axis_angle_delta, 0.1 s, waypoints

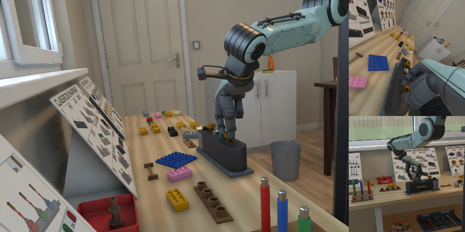R 510 -49 110, 1 0 -100, -42 -91 0, 15, tips 15 40 148, 31 73 148, 7 76 149, -13 52 67. Base. Camera 955 542 325, -42 -88 -21, -89 45 -9

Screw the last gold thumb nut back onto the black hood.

position: -0.1 -0.1 0.0; rotation: -0.02 0.09 -1.00 5.1; gripper: 0.1; thumb: 1.4 3.6 -1.6; index: -0.3 -1.3 -0.5; middle: 0.0 -1.9 -0.9; ring: 0.0 -0.1 0.0
base: 0.0 0.0 0.0
